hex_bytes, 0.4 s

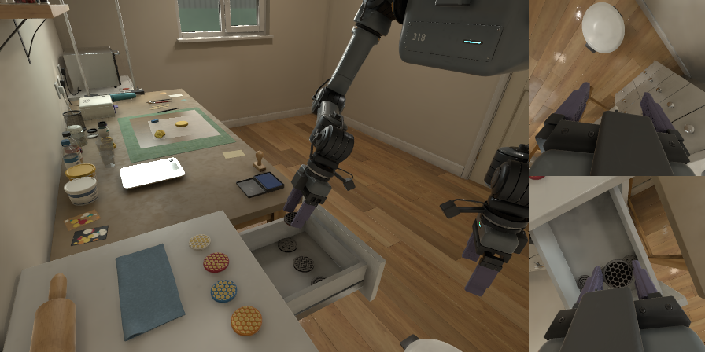R 77 462 599, -41 91 -10, -25 -1 97, 54. L 433 470 428, -4 100 -1, -47 -3 -88, 94. Base. Camera 572, 0 50 86, 100 -1 0

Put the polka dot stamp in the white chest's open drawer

8AD645BB881E7ED7BE82B800800800800800800000800804800
